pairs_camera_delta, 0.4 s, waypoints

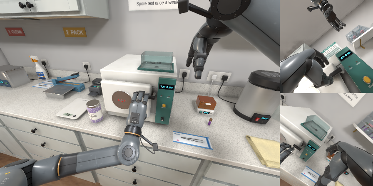R 176 -79 361, 0 87 50, 24 -49 84, 96, tips 17 -13 122, 29 106 124, 6 107 125, -18 107 121. L 24 37 513, 24 -37 90, -1 92 39, 40, tips 17 -19 124, 26 -75 124, 6 -75 124, -15 -75 121. Camera 1435, 0 -87 -50

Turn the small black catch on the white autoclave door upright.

R: position x=+0 y=+0 z=+0 | L: position x=+9 y=+2 z=+0 rotation rx=+0.4 ry=+0.3 rz=+1.0 grip=+1 thumb thumb_x=+0 thumb_y=+0 thumb_z=+0 index index_x=+0 index_y=+0 index_z=+0 middle middle_x=+0 middle_y=+0 middle_z=+0 ring ring_x=+0 ring_y=+0 ring_z=+0
